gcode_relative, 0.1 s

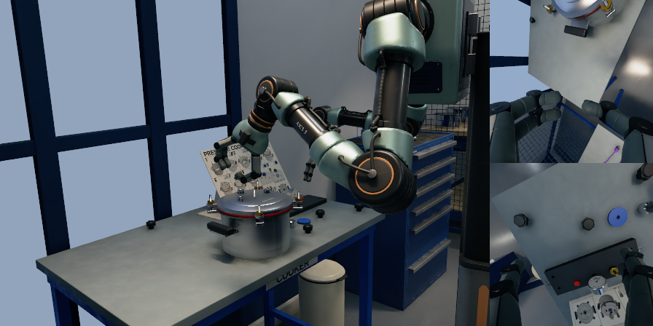R 474 -420 154, 0 0 -100, 54 84 0, 126, tips 0 -75 145, 12 74 147, -12 74 147. L 435 285 319, 58 -1 -82, -82 0 -58, 25, tips 0 22 130, 12 -20 131, -12 -20 130. Base. Camera -141 1138 556, 52 -83 -20, -85 -52 -4

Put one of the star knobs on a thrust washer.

T1 G91 G1 X0.0 Y0.0 Z0.0 A0.0 B0.0 C0.0 S125.8
M100 (base) -8.6 10.9 1.0
